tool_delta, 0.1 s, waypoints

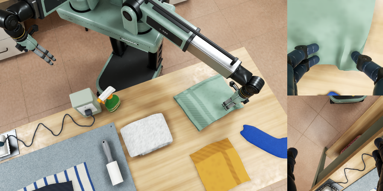R -508 872 516, 0 100 0, 91 0 -41, 126, tips 0 -75 146, 12 74 147, -12 74 147. L 440 1097 346, -3 100 -1, 88 3 47, 54, tips 0 36 146, 12 -35 147, -12 -35 147. Camera 2008, -2 94 34, 100 2 0

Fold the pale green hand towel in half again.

R500500500 L500500508500500500494t500497499i500502499m500502499
